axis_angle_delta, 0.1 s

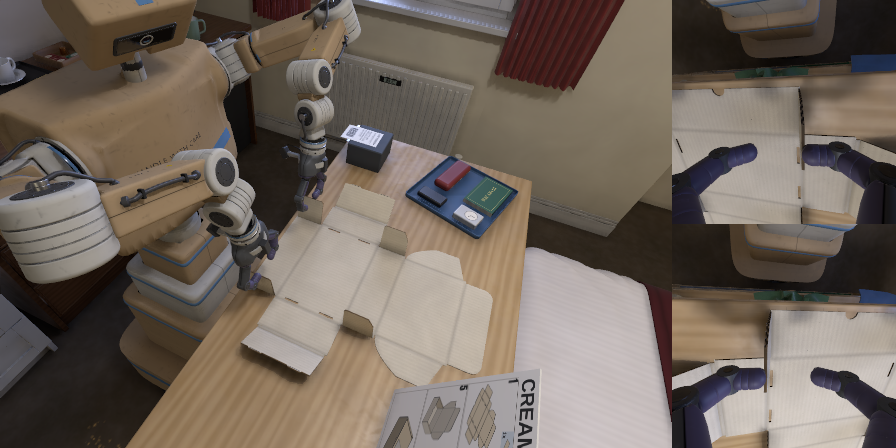R 355 -102 71, 8 19 -98, -3 98 19, 38, tips 0 -24 125, 0 31 131. L 352 122 71, 9 -20 -98, 1 98 -20, 38, tips 0 23 124, 0 -31 130. Base. Camera 644 -485 736, -23 64 -73, 91 41 7

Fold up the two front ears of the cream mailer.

right position: 0.1 2.5 -1.0; rotation: 1.00 -0.05 0.00 3.3; gripper: 3.7; thumb: 0.0 0.2 0.4; index: 0.0 0.0 0.0
left position: 0.0 -2.6 -1.1; rotation: -1.00 0.02 0.00 2.9; gripper: 3.7; thumb: 0.0 -0.1 0.6; index: 0.0 0.0 0.0
base: 0.0 0.0 0.0
